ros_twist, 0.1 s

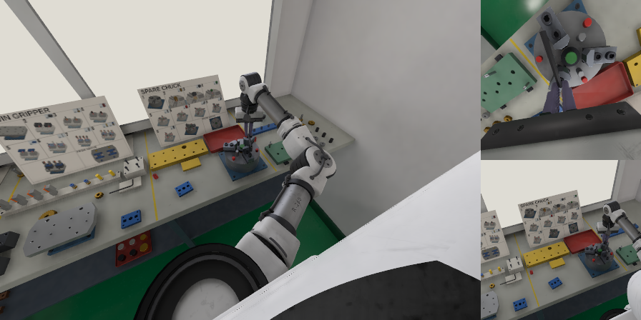R 750 -321 1002, 0 0 -100, 36 93 0, 7. Base. Head -26 49. Camera 241 -34 1473, 60 -29 -75, -44 -90 0

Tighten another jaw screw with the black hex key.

twist: {linear: {x: 0.000, y: 0.000, z: 0.000}, angular: {x: 0.00, y: 0.00, z: 0.00}}
gripper: {position: 0.000}
cmd_vel: {linear: {x: 0.000, y: 0.000}, angular: {z: 0.00}}
head: {pan: 0.00, tilt: 0.00}
